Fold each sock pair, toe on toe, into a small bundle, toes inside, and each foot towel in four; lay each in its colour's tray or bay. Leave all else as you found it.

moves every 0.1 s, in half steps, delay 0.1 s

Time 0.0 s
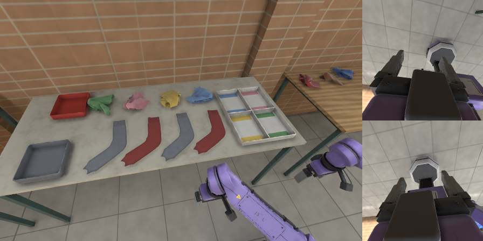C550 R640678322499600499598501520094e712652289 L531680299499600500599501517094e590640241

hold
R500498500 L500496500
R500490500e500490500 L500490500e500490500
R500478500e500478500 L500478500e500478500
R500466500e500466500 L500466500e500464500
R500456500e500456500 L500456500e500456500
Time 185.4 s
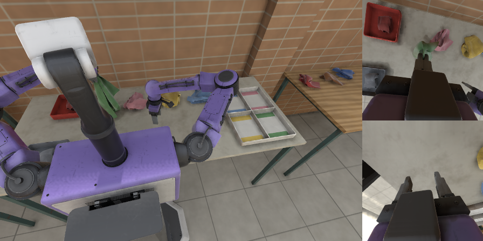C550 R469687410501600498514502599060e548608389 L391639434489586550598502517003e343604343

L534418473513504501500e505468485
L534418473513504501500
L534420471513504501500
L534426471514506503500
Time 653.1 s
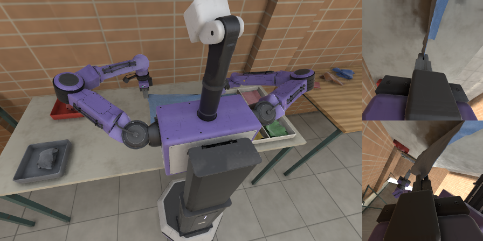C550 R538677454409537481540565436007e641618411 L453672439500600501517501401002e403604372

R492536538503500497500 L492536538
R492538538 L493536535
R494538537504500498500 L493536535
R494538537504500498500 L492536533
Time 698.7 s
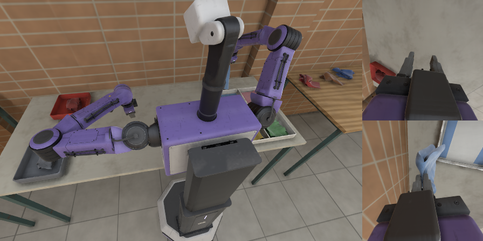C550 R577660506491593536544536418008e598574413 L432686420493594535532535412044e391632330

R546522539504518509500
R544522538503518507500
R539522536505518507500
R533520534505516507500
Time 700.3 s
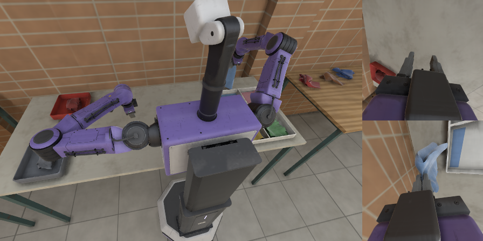C550 R592668520490590542519543412007e604584421 L432686420493594535532535412044e391632330

R488506522
R486508523
R487508521
R488510513
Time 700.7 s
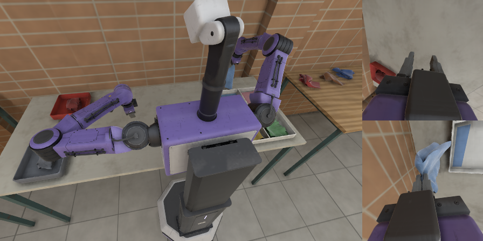C550 R590669523490590542519543412007e602587424 L432686420493594535532535412044e391632330

R491514504
R496518495
R499522487
R503522481
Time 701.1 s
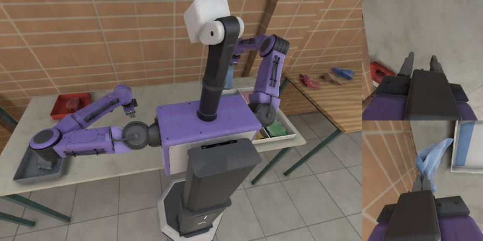C550 R588671524490590542519543412007e600588425 L432686420493594535532535412044e391632330

R505518476
R510512468
R514508455
R519506447
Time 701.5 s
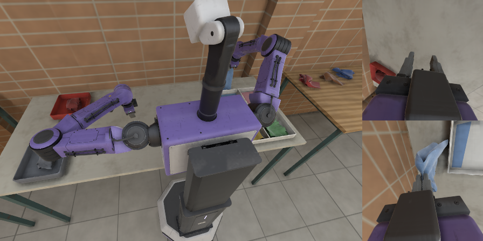C550 R589675521490590542519543412007e601587424 L432686420493594535532535412044e391632330

R520504442
R518506445
R517510446e522478469
R516514450
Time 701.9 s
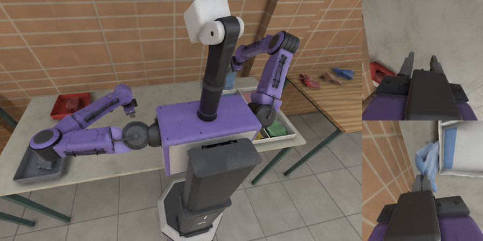C550 R592676511490590543519544412007e604581418 L432686420493594535532535412044e391632330

R514518451
R517524452
R516526450
R516532450
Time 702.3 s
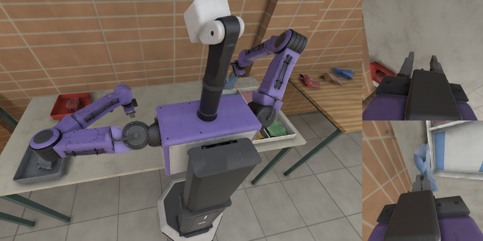C550 R595679502490590543519544412007e607578414 L432686420493594535532535412044e391631330

R514534451503500501500
R513540453
R516542455504500500500
R515544457504500500500
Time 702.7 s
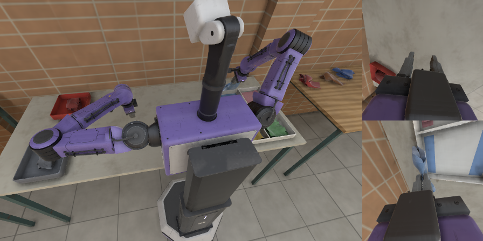C550 R598684494490589543519545413007e609577411 L432686420493594535532535412044e391631330

R511546459505500502500
R506542463505500502500
R504536468504500500500
R505526474504500500500
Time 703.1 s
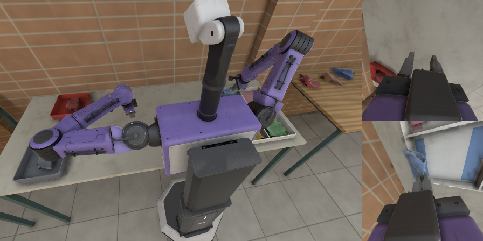C550 R600692487489588546518547414007e611578411 L432686420493594535532535412044e391631330

R502514484
hold
hold
hold
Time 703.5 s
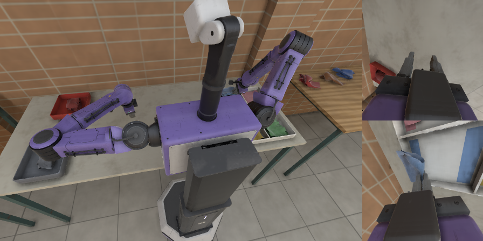C550 R600696483489587548518549415007e611578411 L432686420493594535532535412044e391631330

R510502498501504502500
R517502495502508504500
R528506495500510506500
R533508495500510506500
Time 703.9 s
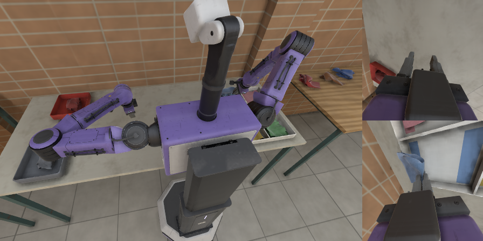C550 R602696483489587549515550415007e612579411 L432686420493594535532535412044e391631330

R535508496500510506500
R534510494500510504500
R527508493500510504500
R520508490500508504500
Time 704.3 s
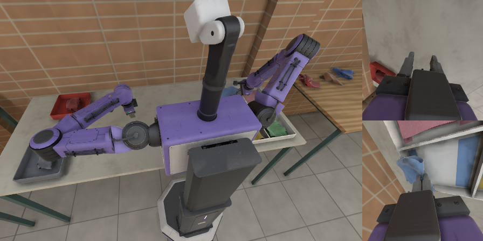C550 R608698482489586549508550414006e618581409 L432686420493594535532535412044e391631330

R514510486502506504500
R508514482
R504520479503500501500
R501524476504498498500
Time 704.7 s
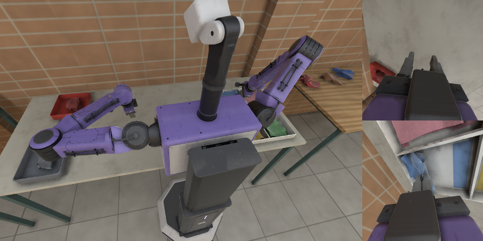C550 R610700480489586550504551414006e620582408 L432686420493594535532535412044e391631330

R500528474
R499530472504500498500
R500532474503500501500
R500532474503498501500
